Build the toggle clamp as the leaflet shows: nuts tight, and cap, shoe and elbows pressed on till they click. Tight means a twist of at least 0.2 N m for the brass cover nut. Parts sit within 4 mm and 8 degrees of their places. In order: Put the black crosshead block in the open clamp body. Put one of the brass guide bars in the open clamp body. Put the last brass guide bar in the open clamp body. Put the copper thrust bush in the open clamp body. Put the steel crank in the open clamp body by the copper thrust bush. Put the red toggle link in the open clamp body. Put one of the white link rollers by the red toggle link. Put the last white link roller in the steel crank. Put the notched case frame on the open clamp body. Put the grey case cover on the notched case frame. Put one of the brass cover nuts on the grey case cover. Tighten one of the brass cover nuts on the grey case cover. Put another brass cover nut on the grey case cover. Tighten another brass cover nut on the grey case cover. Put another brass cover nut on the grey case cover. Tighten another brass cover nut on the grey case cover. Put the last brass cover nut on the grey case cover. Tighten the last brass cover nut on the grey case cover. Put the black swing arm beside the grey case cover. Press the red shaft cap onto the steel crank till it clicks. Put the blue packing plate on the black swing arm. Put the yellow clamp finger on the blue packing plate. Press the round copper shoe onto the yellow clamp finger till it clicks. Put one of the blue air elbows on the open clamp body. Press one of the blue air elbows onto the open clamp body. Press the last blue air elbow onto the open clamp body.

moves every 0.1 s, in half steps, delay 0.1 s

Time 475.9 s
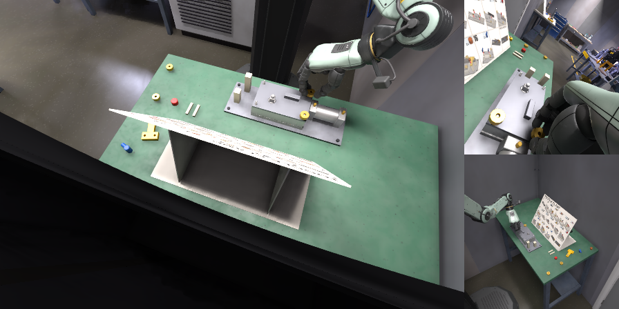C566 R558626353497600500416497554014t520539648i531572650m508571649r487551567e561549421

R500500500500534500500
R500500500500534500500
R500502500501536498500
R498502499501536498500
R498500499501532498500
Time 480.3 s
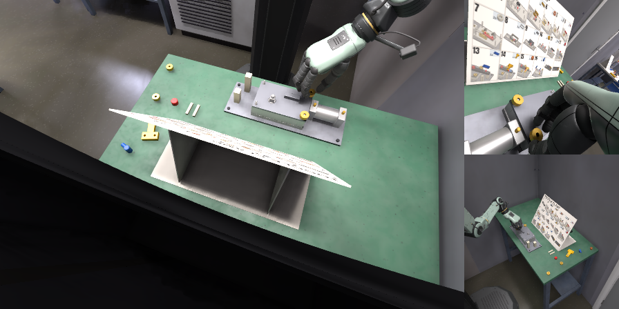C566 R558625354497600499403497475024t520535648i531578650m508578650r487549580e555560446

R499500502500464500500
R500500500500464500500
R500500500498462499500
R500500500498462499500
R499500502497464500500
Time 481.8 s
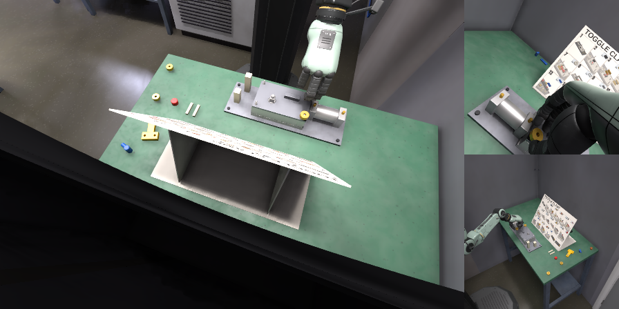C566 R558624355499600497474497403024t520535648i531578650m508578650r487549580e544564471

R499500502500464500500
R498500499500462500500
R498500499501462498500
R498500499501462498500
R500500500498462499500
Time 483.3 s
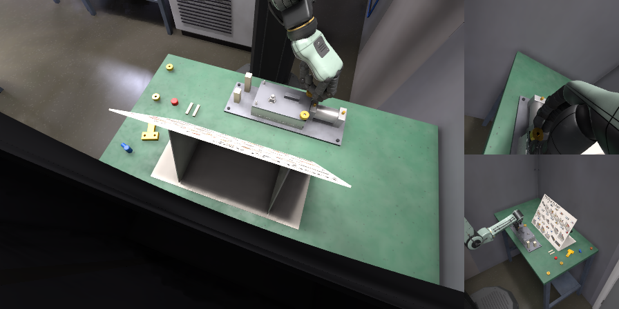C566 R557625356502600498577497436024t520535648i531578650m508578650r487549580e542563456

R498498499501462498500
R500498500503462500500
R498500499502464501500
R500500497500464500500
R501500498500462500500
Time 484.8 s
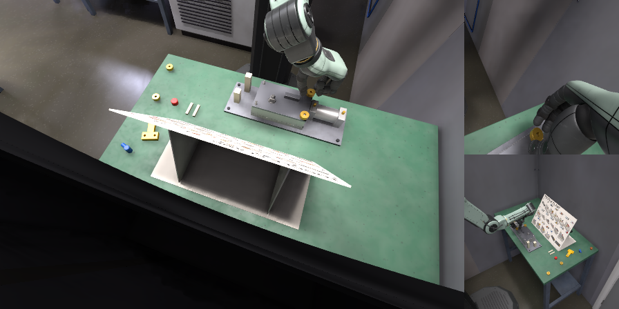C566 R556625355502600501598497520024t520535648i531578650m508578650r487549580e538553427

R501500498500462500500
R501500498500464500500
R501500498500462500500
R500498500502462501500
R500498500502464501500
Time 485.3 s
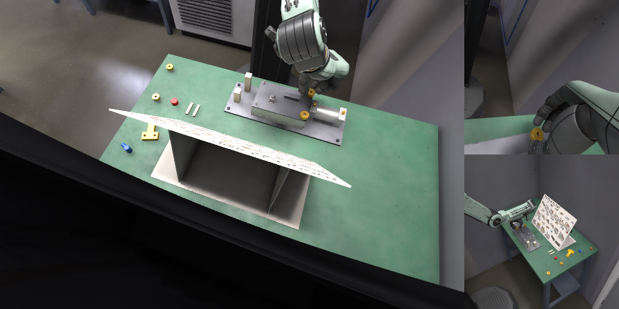C566 R556625354502600501585497552024t520535648i531578650m508578650r487549580e539547417

R501500498500464500500
R501500498500462500500
R503498500500462500500
R502500501500464500500
R502502501502464501500
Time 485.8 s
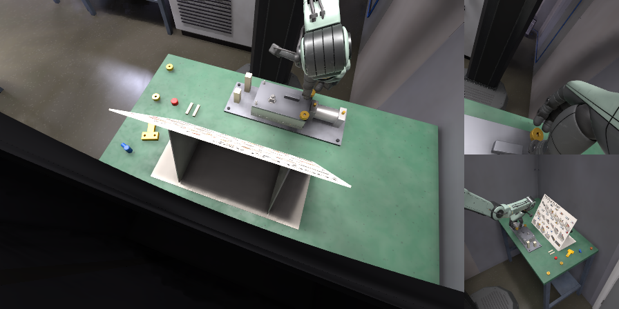C566 R556625354502600502561497579024t520535648i531578650m508578650r487549580e542540407

R500504500502462501500
R501504498500462500500
R501504498499464502500
R501504498499466502500
R500504500500478500500
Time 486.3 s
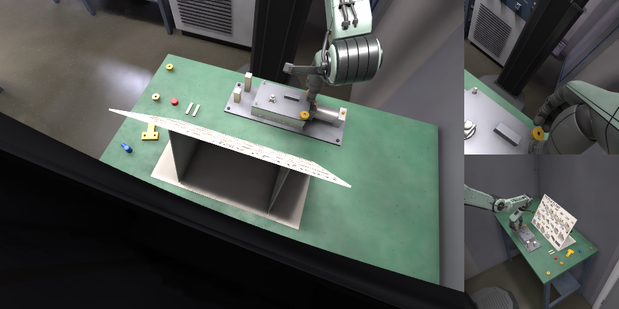C566 R556626354501600503533497595024t520535648i531578650m508578650r487549580e548534400

R500500500
hold
hold
Rt499503500i500496500m500496500
R500498503t499504500i500495500m500495500
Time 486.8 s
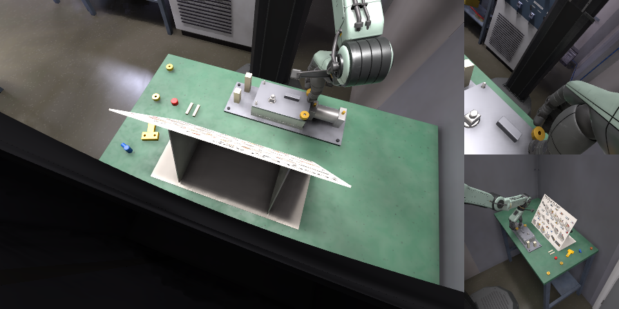C566 R556626354500600503520497598024t520535648i531578650m508578650r487549580e549532399

Rt500504500i500494500m500495500
Rt500499500i500494500m500495500
Rt500501500i500499500m500499500
Rt501510497i499496498m500496498r500500499
Rt502519494i498493497m499493496r500500496
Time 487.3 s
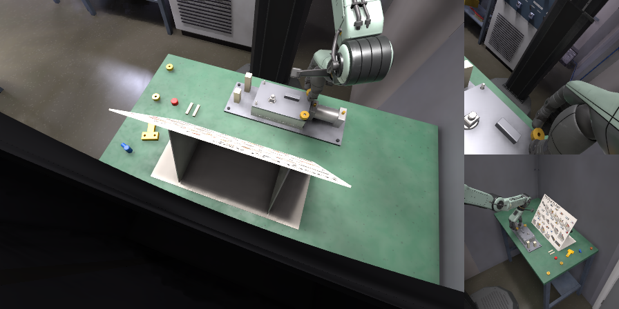C566 R556626354500600503520497598018t519535649i531572651m508572650r487549580e549533399

Rt502524492i498490496m499490495
Rr500500496
Ri498489496r500500497
Rr500500497
Rr500501497
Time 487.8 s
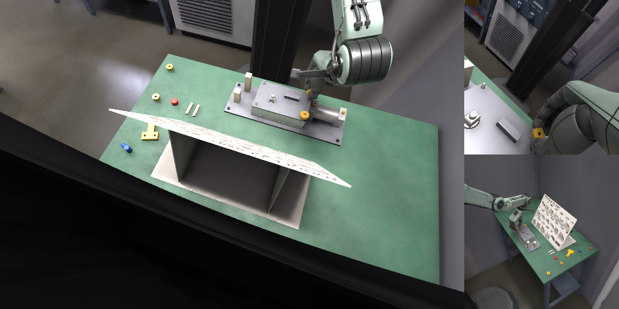C566 R556626354500600503520497598014t519538648i530571650m507571649r487549574e549533399

hold
R499498502500502500500r500501497
R499498502500516500500
R499500502500530500500r500501497
R499500502500536500500
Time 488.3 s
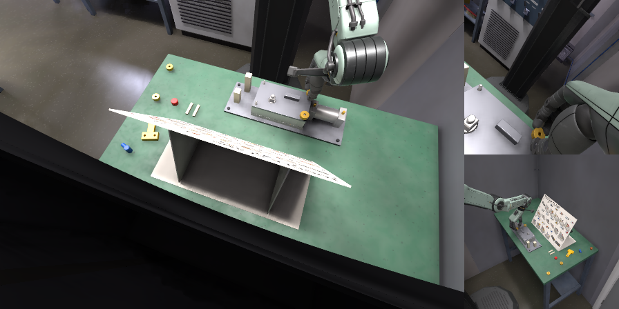C566 R556626354500600503528497596014t519539648i530571650m507571649r487550570e548534400

R499498502500536500500
R500498500500536500500
R499500502500538500500r500501499
R499500502500538500500
R499498502500536500500
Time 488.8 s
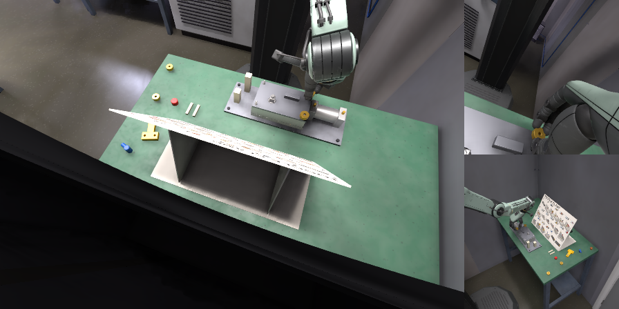C566 R556626354501600503560497580014t518539648i530571650m507571649r487551568e543539405

R499498502498536499500
R499500502498536499500
R499500502500536500500
R499498502500536500500
R499498502498536499500
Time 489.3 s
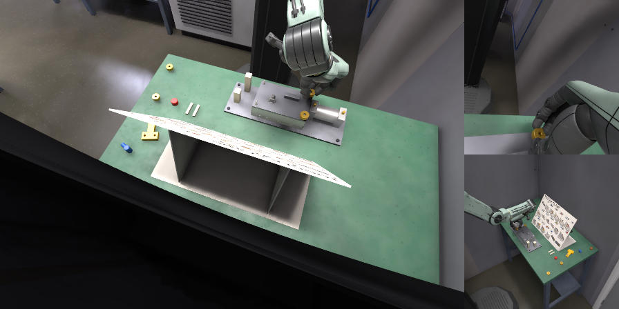C566 R556626355501600502582498557014t518539648i530571650m507571649r487552567e540546414

R499500502498536499500
R499500502500536500500
R499498502500536500500
R499500502500538500500
R499500502500538500500
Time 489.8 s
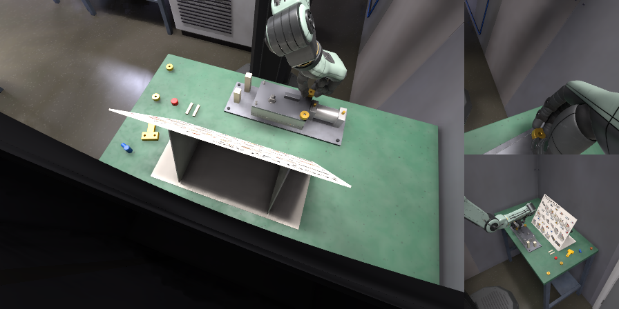C566 R556626355502600502598497522014t518539648i530571650m507572649r487552567e538552425

R499500502498536499500t505521493m500490496
R499500502498536499500
R499500502500536500500
R499500502499536502500
R499500502499536502500
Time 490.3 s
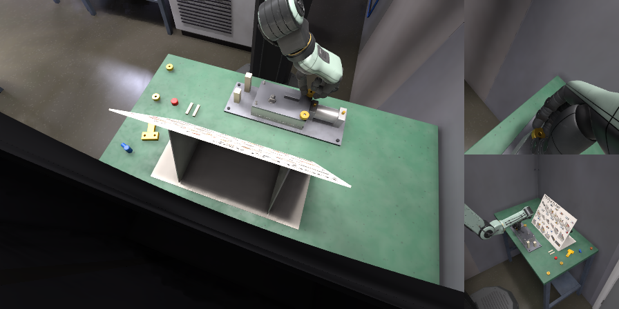C566 R556626355503600501599497486014t519539648i530571650m508572649r487552567e538557436

R499500502500536500500
R499500502500536500500
R499500502499536502500
R499500502499536502500
R498500503499536502500
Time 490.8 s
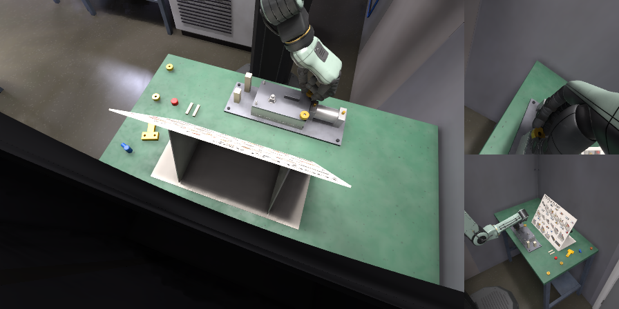C566 R556626356503600500590497456014t519539648i530572650m508572649r487552567e540561448

R498500503499536502500
R500500503500536500500
R500500503500536500500
R500500503499538502500
R500500503499538502500
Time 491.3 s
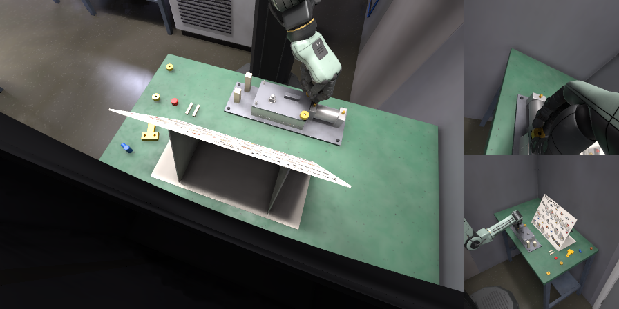C566 R557626356503600499566497425014t520540648i531572650m508572650r487552567e542563459

R500500503499536502500t502520494i498488496
R500500503499536502500
R499500502499536502500
R499500502500536500500
R499500502500536500500
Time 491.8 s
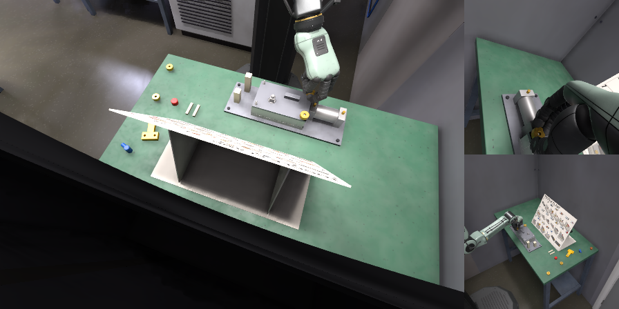C566 R557626356502600498536497407013t519540648i531572650m508572650r487552567e544564468

R500500503499536502500
R500500503500536503500
R499500502502536501500
R500500503500536500500
R500500503499536502500
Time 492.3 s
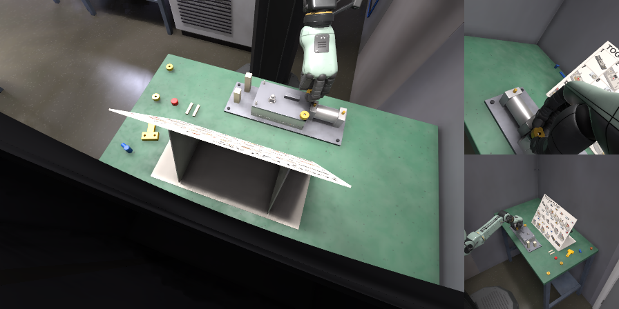C566 R558626356501600497501497400013t520540648i531572650m508572650r487552567e544564472

R500500503500536503500
R500500503502536501500
R499500502502536501500
R499500502502536501500
R500500503500536500500
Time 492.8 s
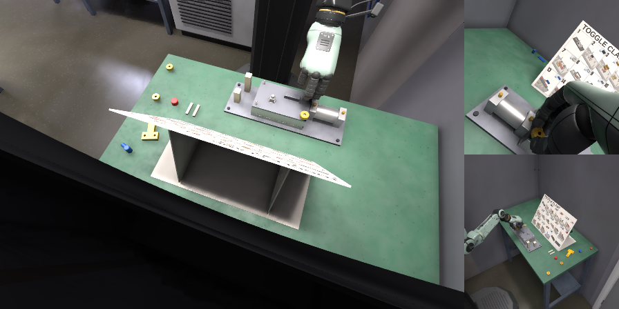C566 R558626356500600497470497405013t520540648i531572650m508572650r487552567e544564471

R500500503500536500500
R499500502502536501500
R499500502502538501500
R499500502502538501500
R499500502502536501500
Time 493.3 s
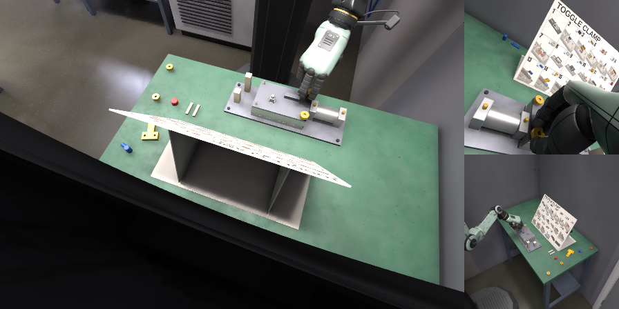C566 R558626355499600497435497424013t520540648i531572650m508572650r487552567e546564465

R499500502502536501500
R499500502502536501500
R499500502501536498500t500519493i497487495
R499500502501536498500
R500500500502536501500
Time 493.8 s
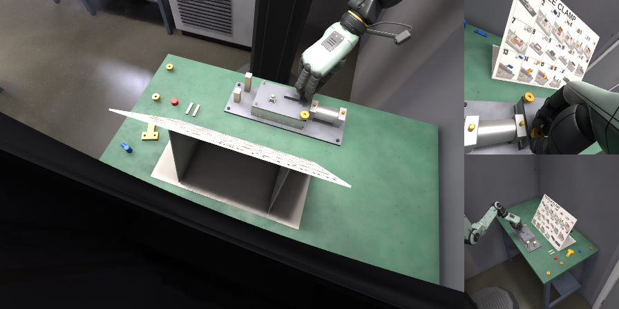C566 R558626355498600497413497451013t520540648i531572650m508571649r487552567e551563456

R500500503502536501500
R500500503503534500500
R499498502503520500500
hold
hold
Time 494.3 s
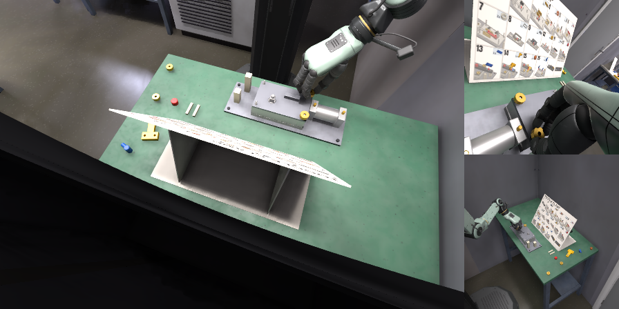C566 R558626354497600499403497476013t519539648i531572650m508571649r487552567e555560446

R499500502500516500500
R499500502500532500500
R499498502500536500500
R499498502501536498500
R499498502501536498500
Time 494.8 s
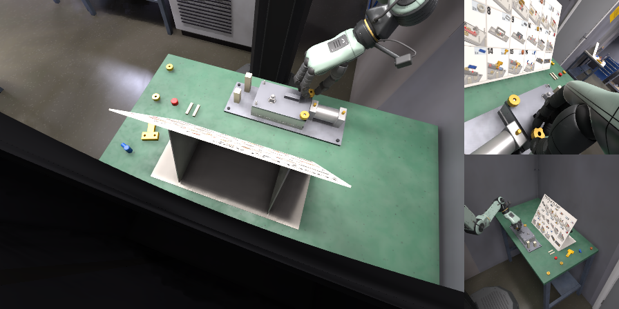C566 R558626354497600499400497498013t519539648i531572650m508571649r487552567e557558440

R500498503502536501500
R500498503502536501500
R499498502501538498500
R499498502501538498500
R499500502501536498500
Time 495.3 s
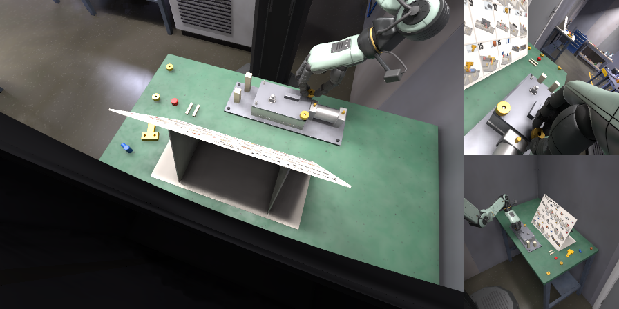C566 R558626354497600500406497534014t519539648i530571650m508571649r487552567e560553429

R499498502500536500500
R499498502500536500500
R500500500501536498500
R500500500501536498500
R499498502501536498500
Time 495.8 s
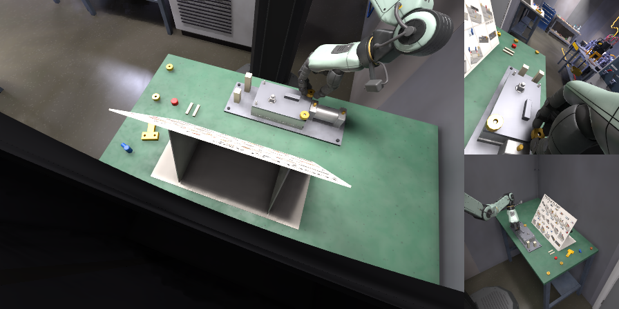C566 R557626353497600501421497561014t519539648i530571649m508571649r487552567e561546418

R500498503501536498500
R500498500500536500500
R500498500500534500500
R500498503501522498500
hold
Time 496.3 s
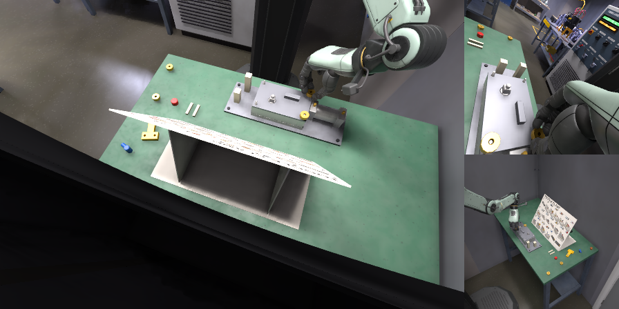C566 R557626353498600502448497585014t518538648i530571649m507571649r487552567e560540408

hold
Rt502516495i499491497m500494497
Rt500506499i500497499m500498499
Rt500499500i500501500m500501500
hold
R500500500i499501500m500501500
